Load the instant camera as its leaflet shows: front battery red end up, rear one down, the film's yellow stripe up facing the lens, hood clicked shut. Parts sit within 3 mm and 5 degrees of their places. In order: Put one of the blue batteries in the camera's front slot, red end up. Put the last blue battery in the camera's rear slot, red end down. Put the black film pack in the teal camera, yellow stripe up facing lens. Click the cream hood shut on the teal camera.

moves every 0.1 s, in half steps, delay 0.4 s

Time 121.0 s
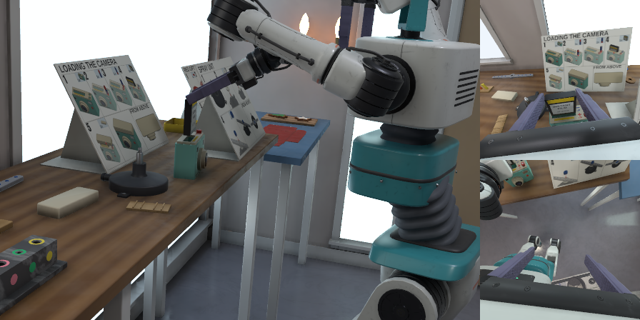C514 R576526641500600500555500583128e629486686 L472560622416553509510499600080e497506551

hold
L498502500498500502500
L498506500
L500510500
L500510500
L500512500
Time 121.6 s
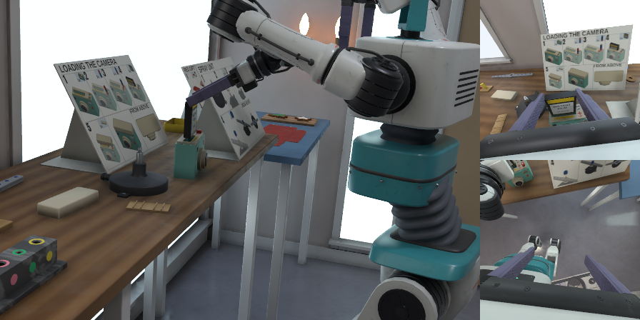C514 R576526641500600500555500583128e629486686 L473561622416553509510499600080e496507551

L502512500
hold
L500502500
hold
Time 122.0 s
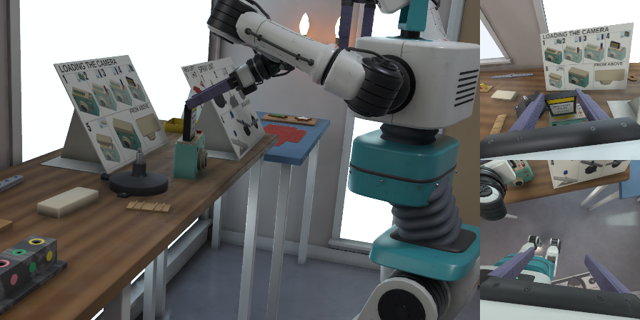C514 R576526641500600500555500583128e629486686 L472564622415552508510500600080e496508552

hold
L500516500
L500534500
L500546500
L500550500
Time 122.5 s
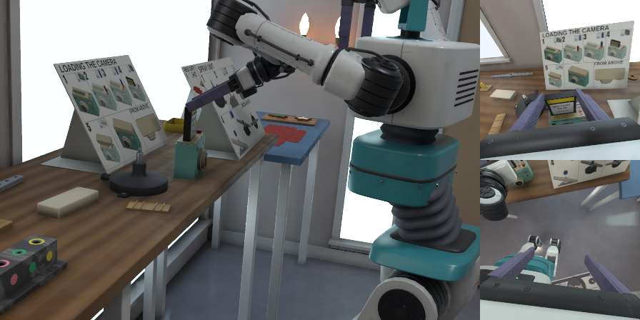C514 R576526641500600500555500583128e629486686 L473565622415552508510500600080e496509552

L500552500
L500550500
L500540500
L500528500500500500514
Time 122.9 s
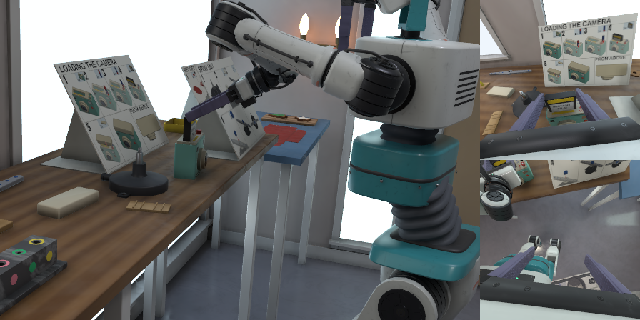C514 R576526641500600500555500583128e629486686 L473573622415552508510500600080e496512554

L500514500500500500511
hold
hold
hold
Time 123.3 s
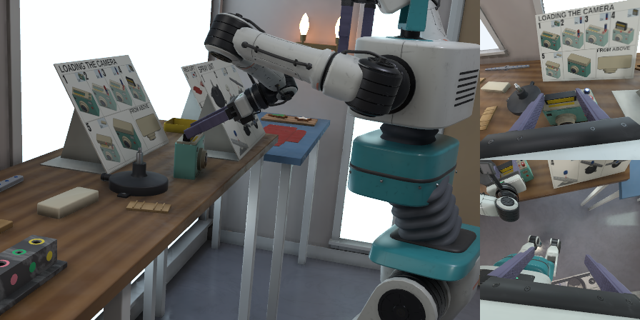C514 R576526641500600500555500583128e629486686 L473582622415552508510500600080e495518556

hold
hold
hold
L506488500
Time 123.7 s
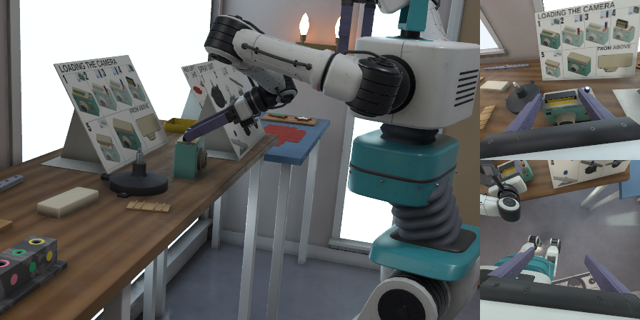C514 R576526641500600500555500583128e629486686 L473584622415552508510500600091e495519557

L510472497500498498500
L507458483502494496500
L498454466505488492494e500452468
L474464444509480485500e492456446
L455476425511472481500
L444490418513470479500
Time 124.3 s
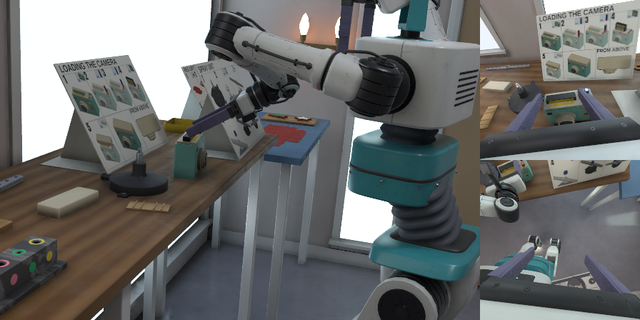C514 R576526641500600500555500583128e629486686 L474580621416553507509500600091e496517556

L440498418513470479500
L440504420513472479494
L442504422513472479500
L442506422513470479494
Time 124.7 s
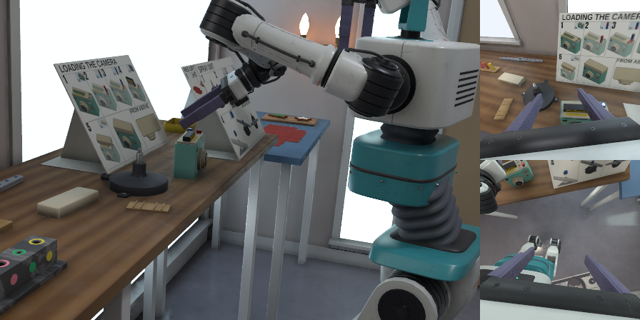C514 R576526641500600500555500583128e629486686 L465572606423564497489491599085e492510540

L445510426513470479500
L447512426513472481500
L447514428513472481500
L449518429515472479500
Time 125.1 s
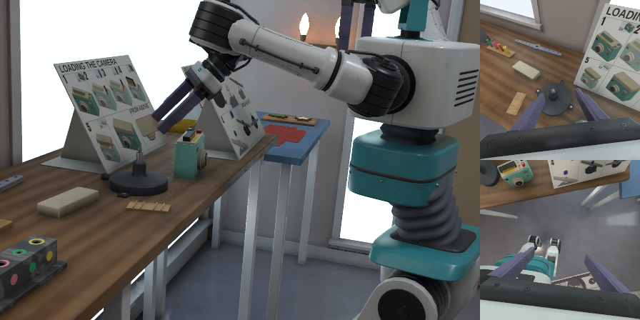C514 R576526641500600500555500583128e629487686 L454573590435575489468486594072e490511526

L449520431515472479500
L449522433513472481500
L451522435513472481500
L453522437515474479500
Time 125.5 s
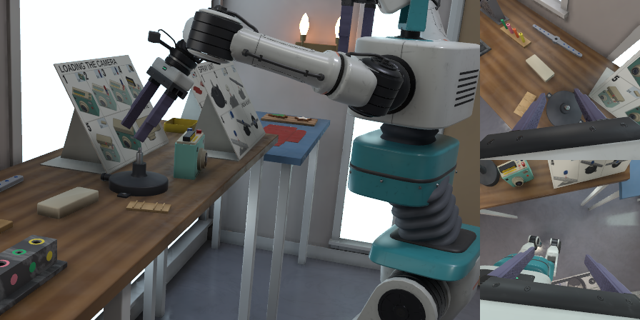C514 R576526641500600500555500583128e629487686 L442576574451586485446484583073e490515512

L453526437515474479500
L454530441515472481500
L456534445515472481500
L462542449515474481500
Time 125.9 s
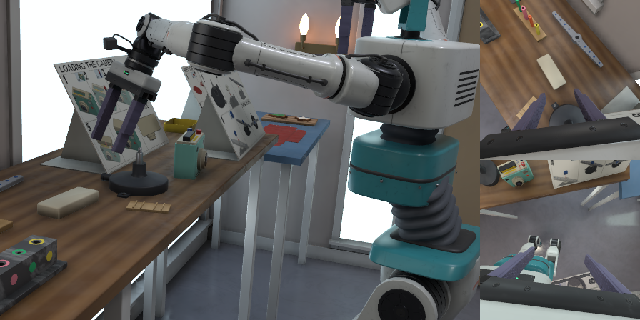C514 R576526641500600500555500583128e629486686 L431581560469594486427486567073e490520505

L469550458513474481500
L480552473511478483500
L491546491509484489500
L498532498504490496500
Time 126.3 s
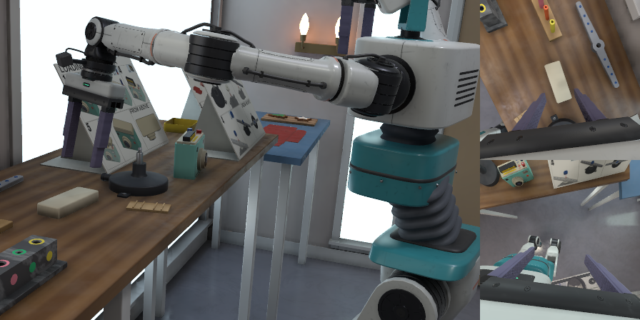C514 R576526641500600500555500583128e629486686 L421588547487599492413493549073e489524505

L500518500
L500508500500500500500
hold
hold
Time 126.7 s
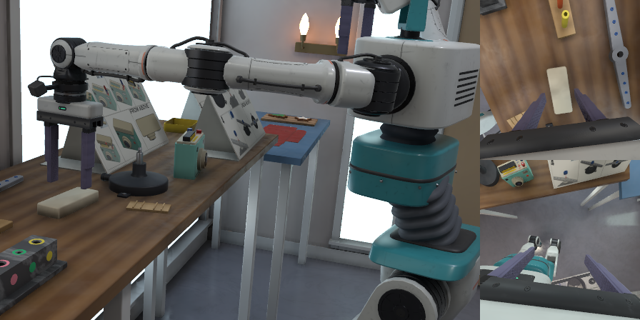C514 R576526641500600500555500583128e629486686 L418599542500600499407500536073e487530513

hold
L498514500
L498528500
L500536500
L500534500
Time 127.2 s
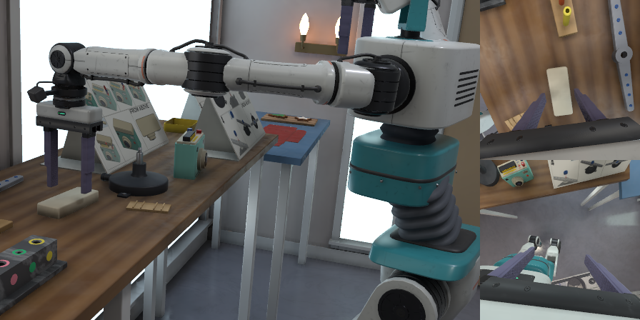C514 R576526641500600500555500583128e629486686 L418600542500600499406500535073e487531514

L500526500
L500516500
L500508500
hold
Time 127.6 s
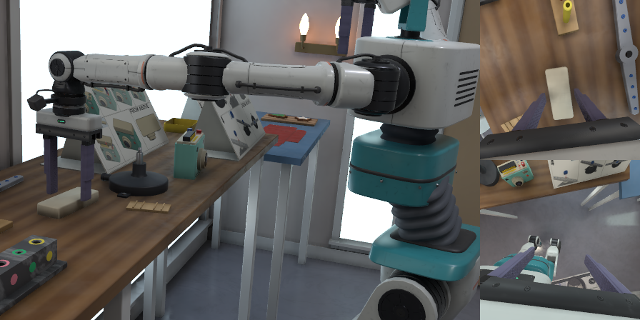C514 R576526641500600500555500583128e629486686 L417605542500600499406500535073e487534514

L500500500502500500500
L500500500502500500494
hold
hold
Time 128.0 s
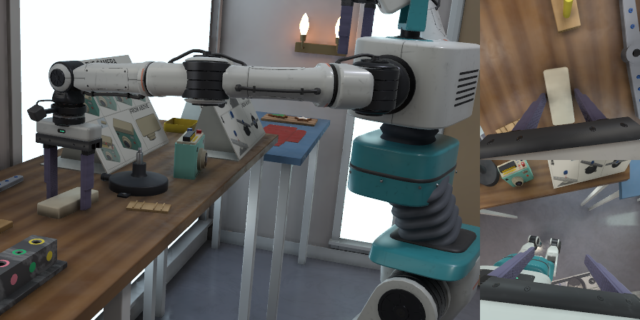C514 R576526641500600500555500583128e629486686 L418609542500600499406500535073e487535515

hold
L500500500500500500494
hold
L500500500500500500494
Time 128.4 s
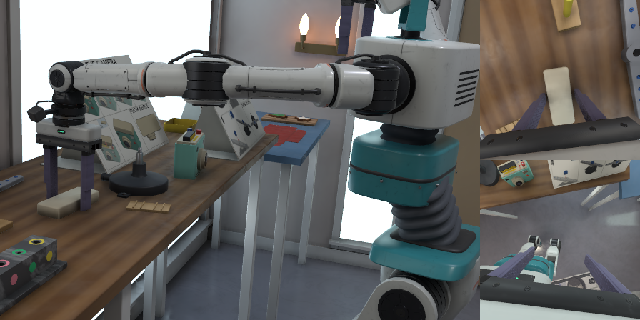C514 R576526641500600500555500583128e629486686 L417609542500600500406500535073e487535514

hold
L500500500500500500494
hold
hold
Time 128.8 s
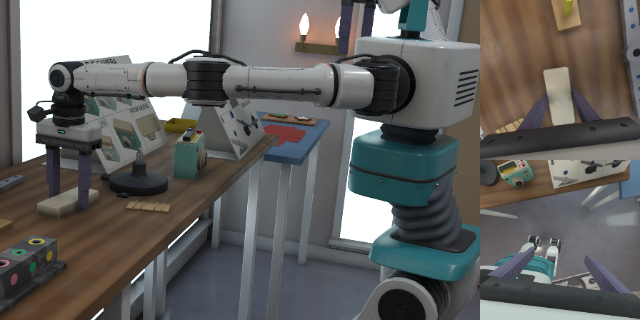C514 R576526641500600500555500583128e629486686 L417609542500600500406500535061e487535514

hold
L500486500
L500468500
L502450502
L507436508500502498500
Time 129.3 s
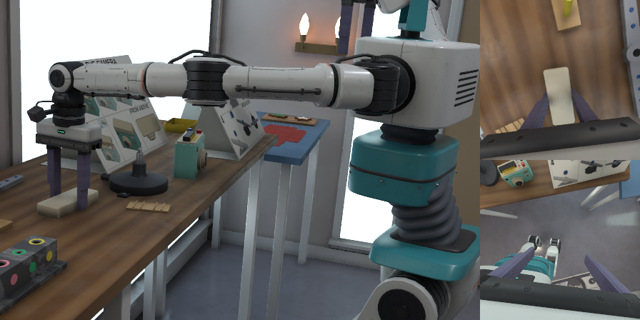C514 R576526641500600500555500583128e629486686 L417609542500600500406500535055e487535514

L522424521504504494500
L539418535507506489500
L554424548507506487500e502464498
L562436560505504488500e504468498
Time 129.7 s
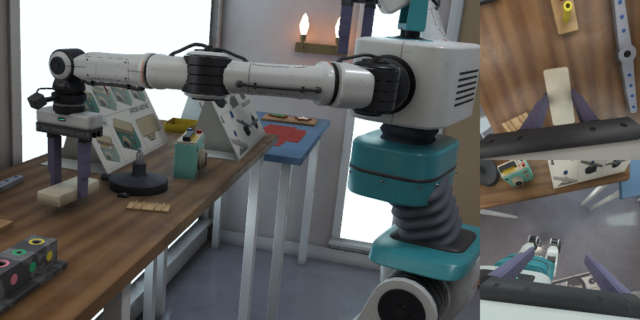C514 R576526641500600500555500583128e629486686 L418601542500600500406500535055e487533513

L569446569505502490500e504472496
L571454571505500490500e504480498
L569462575504496494500
L566470580500492496500
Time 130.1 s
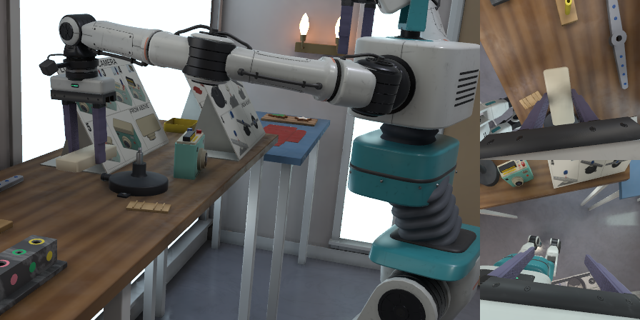C514 R576526641500600500555500583128e629486686 L427585551507600504408505539055e488525512

L564480584498490498500
L564490588498486502500
L562498586496482506500
L560500586494480506500
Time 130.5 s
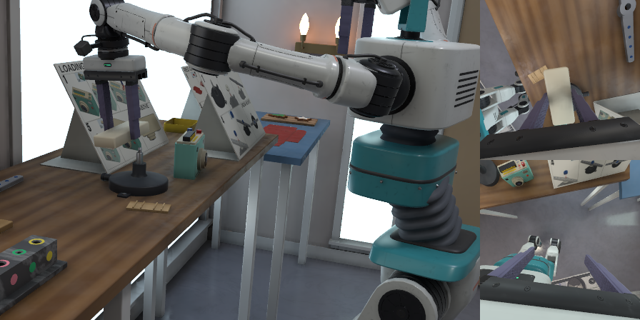C514 R576525641500600500555500583128e629487686 L444574569512599506408509537055e489520512

L560500586495478508500
L560502582493476511500
L551504567495480508500e505482548
L538502551496486506500
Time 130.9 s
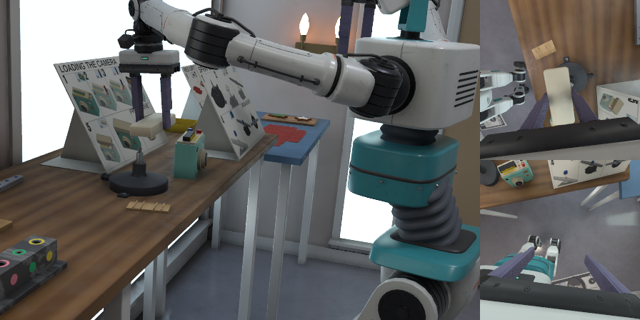C514 R576526641500600500555500583128e629487686 L456573586508600505404507527055e488518517

L524502532
L513502517
L505500508
hold
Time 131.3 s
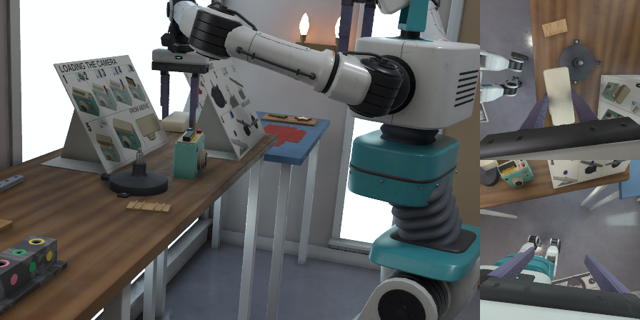C514 R576526641500600500555500583128e629487686 L468574602501600500401501511055e489515529

L500500502
hold
hold
hold
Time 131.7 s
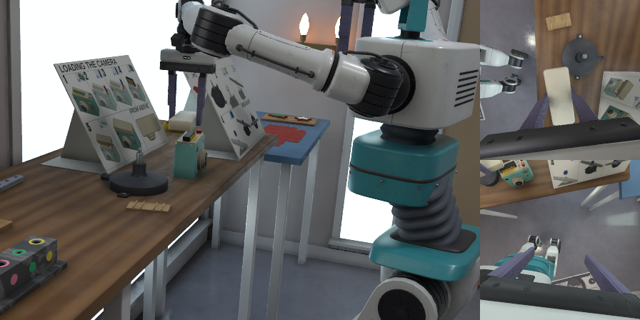C514 R576526641500600500555500583128e629487686 L471574606500600500400500509055e490514533

L503500516
L504500534
L506500550
L506502562
L507508566
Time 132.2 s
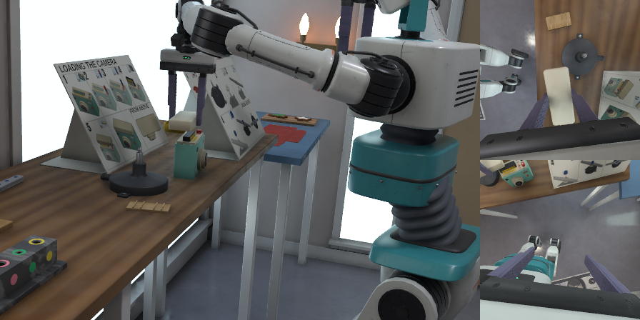C514 R576526641500600500555500583128e629487686 L471574606500600500400500509055e490514534

L504514562
L503524546
L502530528502500502500
L499526514
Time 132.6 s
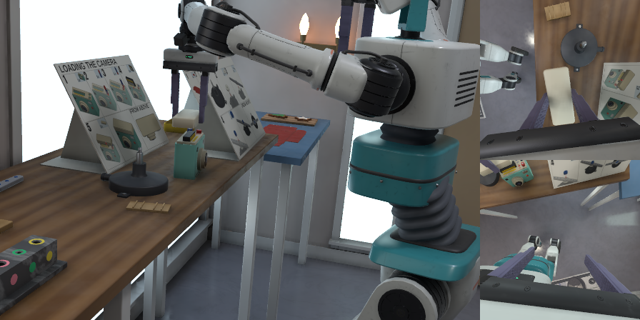C514 R576526641500600500555500583128e629486686 L472574616501600500400501509055e492514544

L500520504
L500518500
L500518498
L500516498
